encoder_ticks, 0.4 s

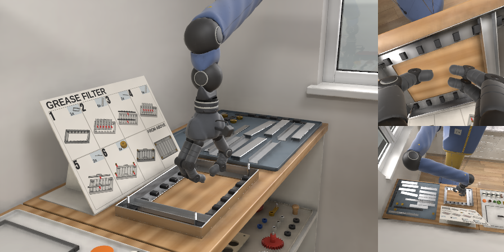R joints 91 10 -111 109 -70 -7 115, 596 97 53, 1 1 -100, 29 96 1, 31, tips 0 -27 159, 15 26 160, -15 26 160. Torso joints 842. Base. Camera 56 973 488, 54 -80 -28, -83 -56 -1
3081,2166,785,3293,1254,1969,3355,31,0,-27,159,15,26,160,-15,26,160,842,0,0,2048

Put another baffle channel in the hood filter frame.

3066,2252,787,3338,1241,1943,3504,31,0,-27,159,15,26,160,-15,26,160,849,0,0,2048
